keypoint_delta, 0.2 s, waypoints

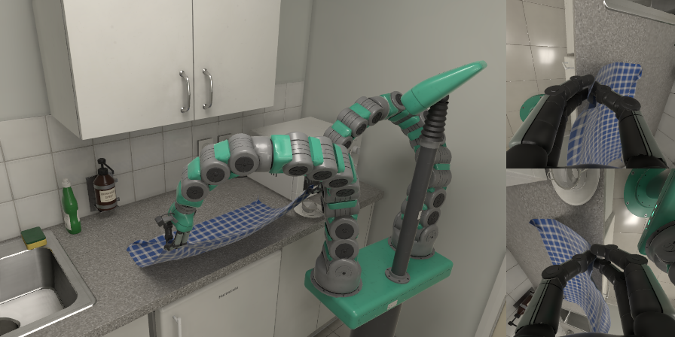R 260 672 1350, -27 95 17, 61 31 -73, 0, tips 0 -2 144, 12 8 143, -12 3 148. L -212 671 950, -33 93 15, -59 -33 73, 0, tips 0 6 146, 12 -2 147, -12 -3 148. Camera 870, 2 40 92, 100 -5 0

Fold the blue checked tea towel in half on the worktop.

R501448494506503496506502495t500513493i500499499m500484492 L504449499499501488499499487t500482491i500515493m500516492
